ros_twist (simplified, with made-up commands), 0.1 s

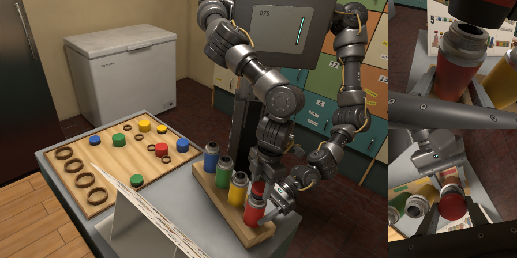R 628 -56 970, 0 0 -100, 88 47 0, 50. L 627 -55 854, 51 -77 -37, -83 -55 0, 60. Base. Camera 1185 -211 1550, -82 -7 -57, -11 99 3

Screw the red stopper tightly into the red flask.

right_twist: {linear: {x: 0.001, y: 0.000, z: -0.010}, angular: {x: 0.00, y: 0.00, z: 0.00}}
right_gripper: {position: 0.040}
left_twist: {linear: {x: 0.000, y: 0.000, z: 0.000}, angular: {x: 0.00, y: 0.00, z: 0.00}}
left_gripper: {position: 0.050}
cmd_vel: {linear: {x: 0.000, y: 0.000}, angular: {z: 0.00}}
